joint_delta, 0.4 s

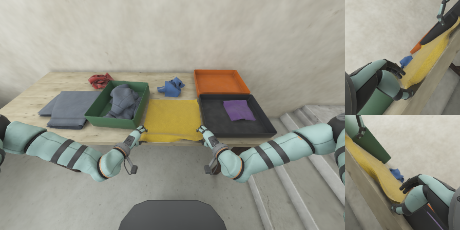R joints 79 61 -116 133 -6 -90 147, 443 -135 826, 54 19 -82, 77 28 58, 40, tips 13 14 104, 18 67 105, 3 67 105. L joints 81 63 -118 133 -9 -86 147, 443 141 826, 53 -21 -82, -76 31 -57, 40, tips 12 -14 104, 18 -67 105, 3 -67 105. Torso joints 200. Base. Head 0 40. Camera 168 0 1318, 64 0 -77, 0 -100 0

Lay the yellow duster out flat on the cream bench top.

R460496507530491423513510t500491500i500501500m500501500 L458506504527464449508508t501506500i500499500m500499500
